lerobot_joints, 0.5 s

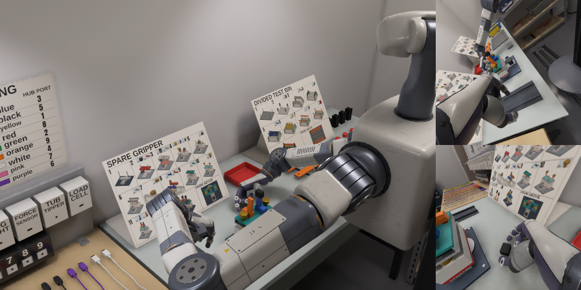R joints 45 18 -60 37 119 -55 -41, 584 -72 17, -42 57 -70, 81 59 1, 25, tips 15 19 124, 15 75 125, 6 43 74, -10 40 66, -21 39 59. L joints 25 71 -40 108 103 -64 -66, 416 297 168, 0 0 -100, -9 100 0, 25, tips 15 -19 124, 15 -74 125, 6 -44 74, -10 -40 66, -21 -39 60. Torso joints 817. Base. Camera -325 947 1059, 63 -60 -50, -69 -72 0
{"right_j1.pos": 45.2, "right_j2.pos": 18.3, "right_j3.pos": -60.1, "right_j4.pos": 37.1, "right_j5.pos": 119.0, "right_j6.pos": -54.9, "right_j7.pos": -40.8, "right_grip.pos": 26, "right_thumb_x.pos": 15.0, "right_thumb_y.pos": 19.1, "right_thumb_z.pos": 124.2, "right_index_x.pos": 15.2, "right_index_y.pos": 74.7, "right_index_z.pos": 125.3, "right_middle_x.pos": 6.0, "right_middle_y.pos": 43.3, "right_middle_z.pos": 74.1, "right_ring_x.pos": -9.6, "right_ring_y.pos": 40.0, "right_ring_z.pos": 65.5, "right_little_x.pos": -21.5, "right_little_y.pos": 39.5, "right_little_z.pos": 59.1, "left_j1.pos": 25.1, "left_j2.pos": 70.8, "left_j3.pos": -40.3, "left_j4.pos": 107.6, "left_j5.pos": 102.6, "left_j6.pos": -63.8, "left_j7.pos": -65.6, "left_grip.pos": 26, "left_thumb_x.pos": 15.1, "left_thumb_y.pos": -19.2, "left_thumb_z.pos": 124.1, "left_index_x.pos": 15.2, "left_index_y.pos": -74.4, "left_index_z.pos": 125.2, "left_middle_x.pos": 6.3, "left_middle_y.pos": -43.6, "left_middle_z.pos": 74.2, "left_ring_x.pos": -9.7, "left_ring_y.pos": -40.4, "left_ring_z.pos": 66.4, "left_little_x.pos": -21.4, "left_little_y.pos": -38.9, "left_little_z.pos": 60.0, "t1.pos": 817.3, "forward.pos": 0.0, "left.pos": 0.0, "turn_left.pos": 0.0}

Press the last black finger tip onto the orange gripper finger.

{"right_j1.pos": 45.3, "right_j2.pos": 17.4, "right_j3.pos": -59.7, "right_j4.pos": 35.1, "right_j5.pos": 119.0, "right_j6.pos": -55.2, "right_j7.pos": -42.1, "right_grip.pos": 19, "right_thumb_x.pos": 14.8, "right_thumb_y.pos": 24.0, "right_thumb_z.pos": 124.2, "right_index_x.pos": 15.2, "right_index_y.pos": 69.7, "right_index_z.pos": 125.3, "right_middle_x.pos": 5.8, "right_middle_y.pos": 43.9, "right_middle_z.pos": 73.8, "right_ring_x.pos": -9.6, "right_ring_y.pos": 40.1, "right_ring_z.pos": 65.7, "right_little_x.pos": -21.4, "right_little_y.pos": 39.5, "right_little_z.pos": 59.1, "left_j1.pos": 25.1, "left_j2.pos": 70.8, "left_j3.pos": -40.3, "left_j4.pos": 107.6, "left_j5.pos": 102.7, "left_j6.pos": -63.8, "left_j7.pos": -65.7, "left_grip.pos": 26, "left_thumb_x.pos": 15.2, "left_thumb_y.pos": -18.8, "left_thumb_z.pos": 124.1, "left_index_x.pos": 15.2, "left_index_y.pos": -74.4, "left_index_z.pos": 125.1, "left_middle_x.pos": 6.2, "left_middle_y.pos": -43.7, "left_middle_z.pos": 73.7, "left_ring_x.pos": -9.8, "left_ring_y.pos": -40.5, "left_ring_z.pos": 65.9, "left_little_x.pos": -21.5, "left_little_y.pos": -38.7, "left_little_z.pos": 59.3, "t1.pos": 817.2, "forward.pos": 0.0, "left.pos": 0.0, "turn_left.pos": 0.0}
